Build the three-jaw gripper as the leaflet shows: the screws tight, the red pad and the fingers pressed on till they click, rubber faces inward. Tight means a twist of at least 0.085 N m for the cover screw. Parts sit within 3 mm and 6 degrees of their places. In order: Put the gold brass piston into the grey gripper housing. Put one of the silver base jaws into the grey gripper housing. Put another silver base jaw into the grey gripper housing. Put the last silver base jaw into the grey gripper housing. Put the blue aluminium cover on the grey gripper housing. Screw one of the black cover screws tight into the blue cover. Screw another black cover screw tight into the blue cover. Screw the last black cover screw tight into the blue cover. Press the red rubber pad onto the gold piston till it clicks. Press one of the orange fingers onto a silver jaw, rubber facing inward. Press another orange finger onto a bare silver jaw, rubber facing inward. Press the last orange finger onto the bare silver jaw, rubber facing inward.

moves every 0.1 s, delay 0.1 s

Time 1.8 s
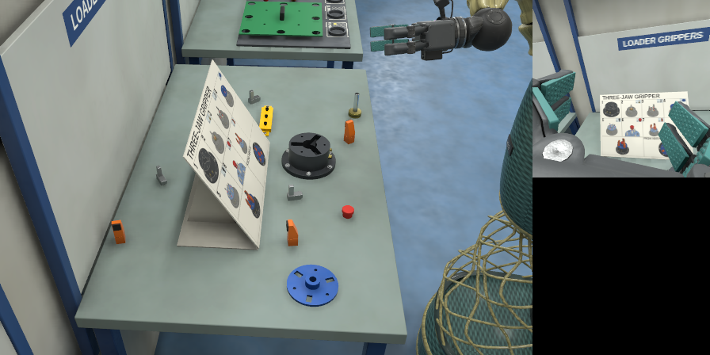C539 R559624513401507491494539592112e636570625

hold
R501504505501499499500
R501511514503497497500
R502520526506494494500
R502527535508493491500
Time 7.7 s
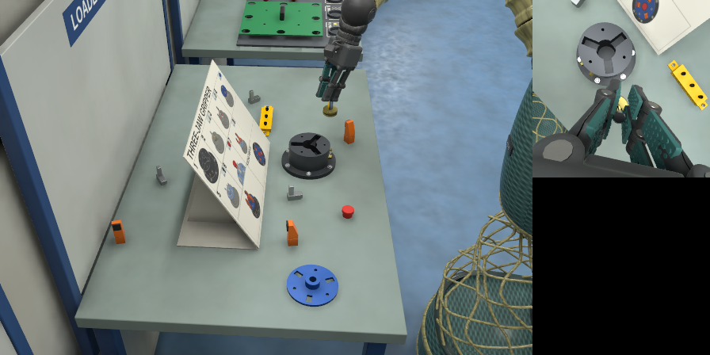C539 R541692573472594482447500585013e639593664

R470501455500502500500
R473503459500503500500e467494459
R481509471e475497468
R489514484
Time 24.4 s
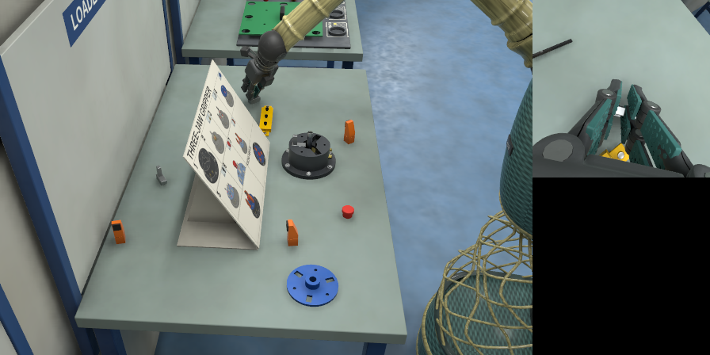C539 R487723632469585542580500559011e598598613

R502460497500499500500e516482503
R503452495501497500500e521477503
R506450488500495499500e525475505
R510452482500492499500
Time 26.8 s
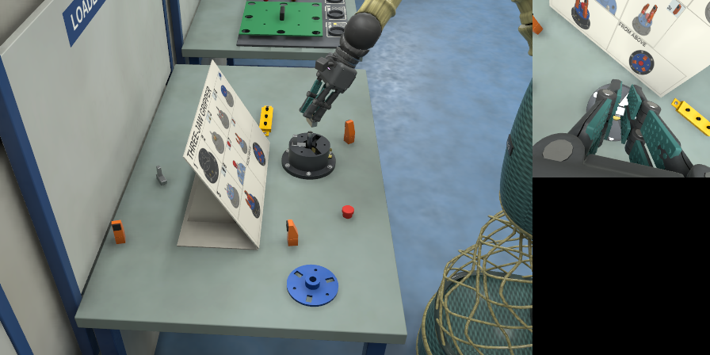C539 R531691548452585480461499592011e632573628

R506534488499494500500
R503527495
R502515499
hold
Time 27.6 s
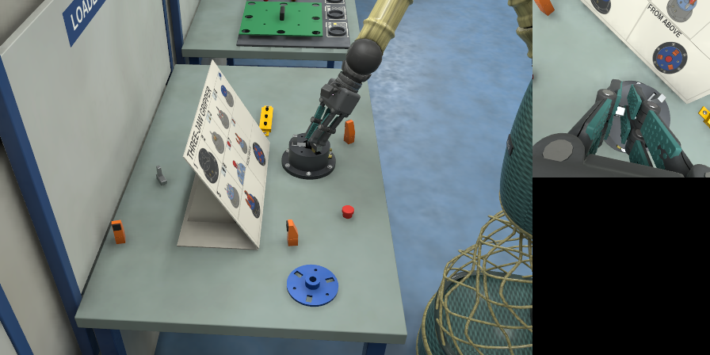C539 R534705544453585476454500589011e624575621

R499501500500499500500
R499504501e498500496
R499505501e499498492
R500503499e499499494
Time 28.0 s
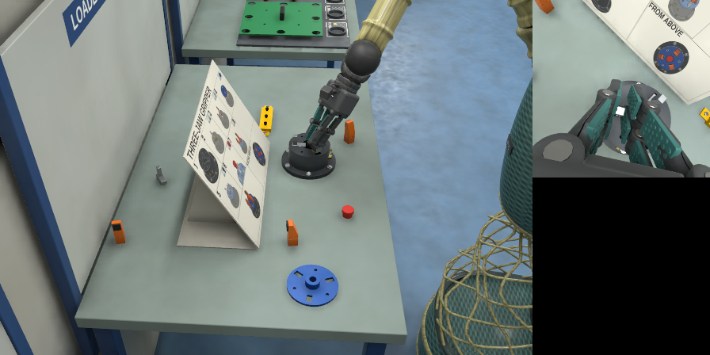C539 R533707544454585475454500589011e624576620

R500501499e499500497
R500502500e499500497
R500504500e498500496
R501505500501500500500e498499494
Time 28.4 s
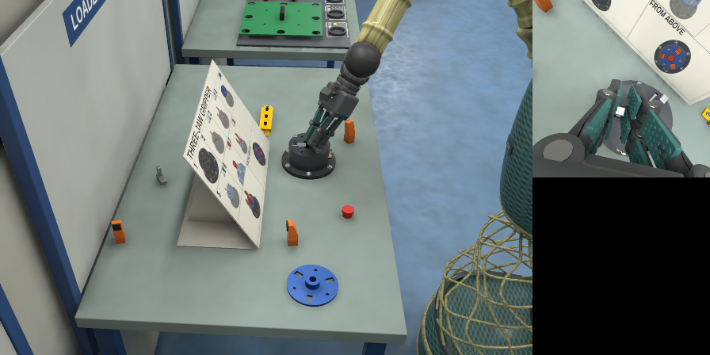C539 R533707544454585475454500589011e623575618

R501507500
R499500500500500500500
R500500500
hold
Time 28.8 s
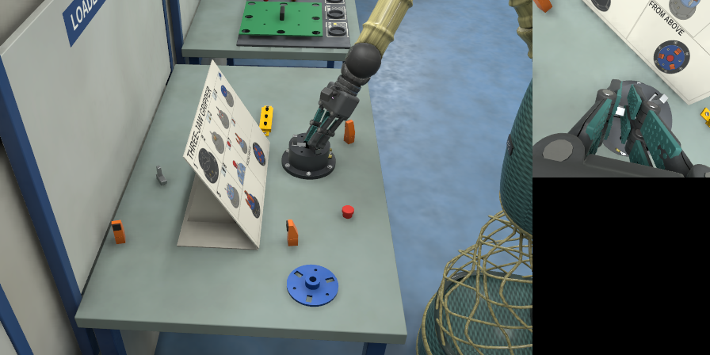C539 R533707544453585476454500589012e624574616

hold
hold
hold
R500502500500500499500
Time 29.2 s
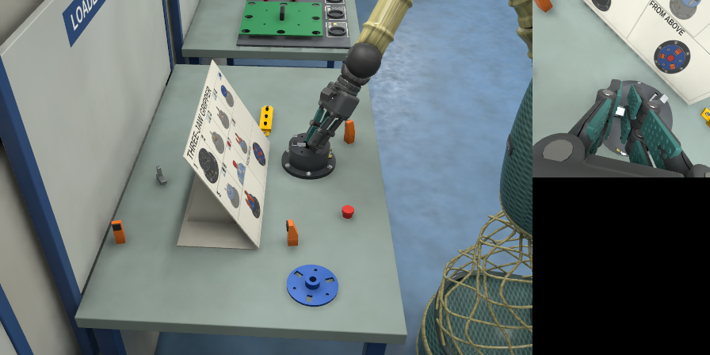C539 R533707544453585476454500589011e624575617

R500503500
hold
hold
R500504500
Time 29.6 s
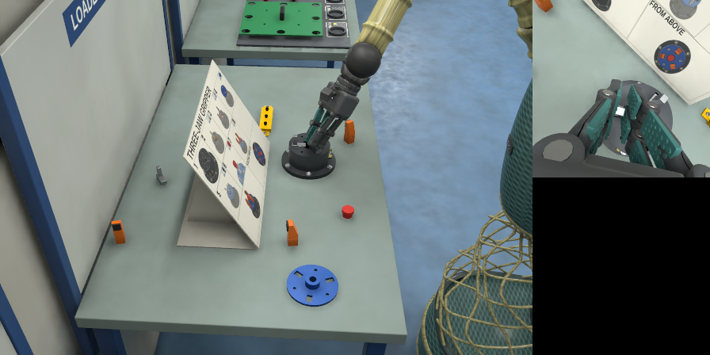C539 R533707544453585475454500589011e623575618

hold
R500503500
hold
R501503500
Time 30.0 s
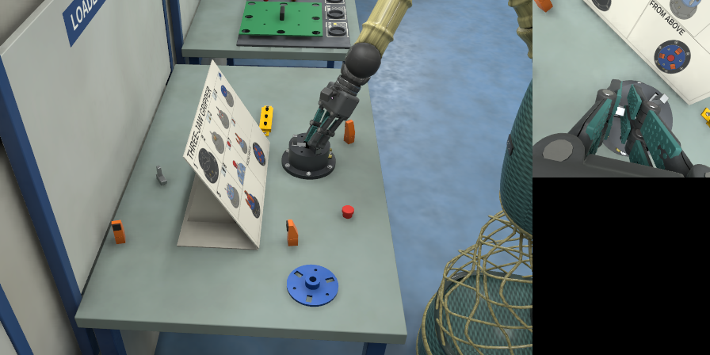C539 R533707544453585475454500589011e623575618

hold
R500503499
R499502498
R499503499
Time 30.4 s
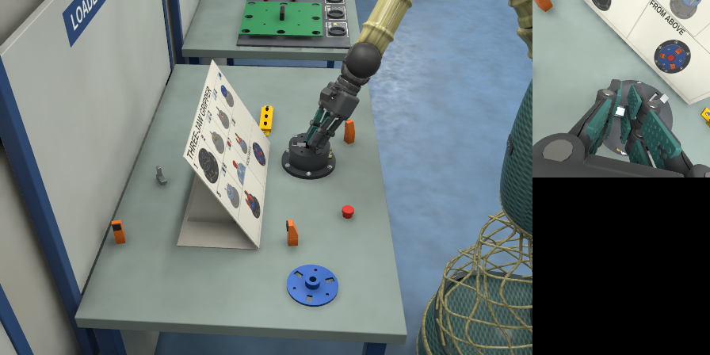C539 R533707544453585476454500589011e623575617

R499503500500500500500
R498502500
hold
R499503501
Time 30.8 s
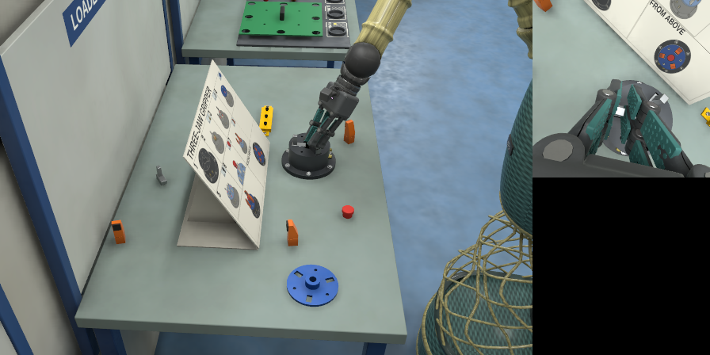C539 R533707544454585476454500589011e623576618

R500503502
R501502501
R502502501
hold
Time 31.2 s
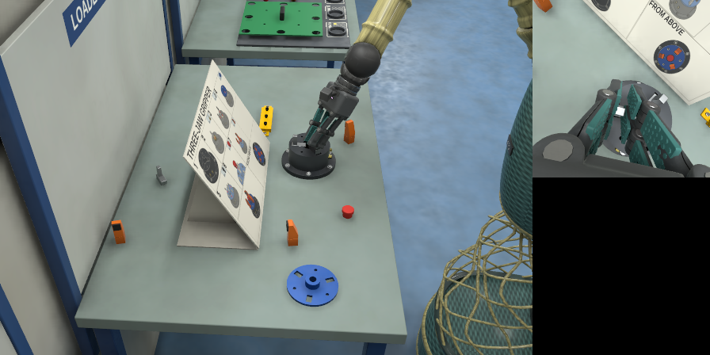C539 R533707544453585475454500589011e623575618

R503503499
hold
R499500500
R499500500
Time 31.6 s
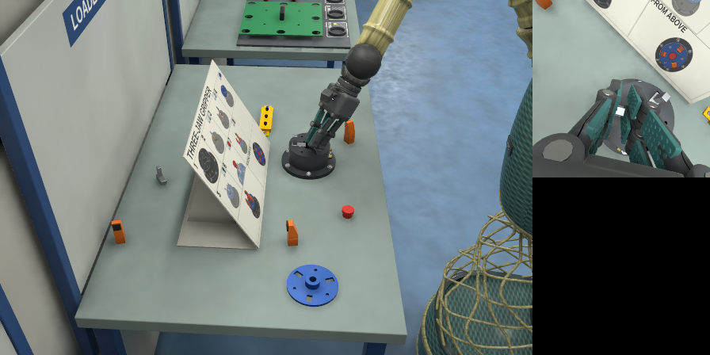C539 R534708544454585476454500589011e623575617

R499502500
R500503499
R500503500501500499500
R500504500
